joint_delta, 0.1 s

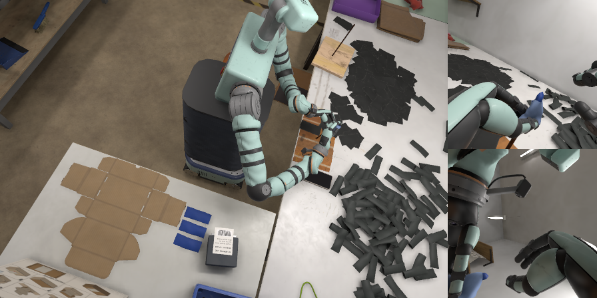R joints 40 62 -52 108 20 50 -12, 476 -96 979, 58 81 -12, -30 35 89, 22, tips 13 22 105, 18 57 105, 3 57 105. L joints 36 4 -54 112 -7 -108 167, 485 -52 907, 73 -54 -41, -60 -80 -2, 3, tips 18 -31 105, 18 -47 107, 4 -48 107. Torso joints 204. Base. Camera 89 -830 1992, -4 42 -91, 95 29 10

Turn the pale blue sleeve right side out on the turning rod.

R500501501501501500500501t500500500i500500500m501500500 L495502496497498503503497t496490497i499511496m500507496 B500500500
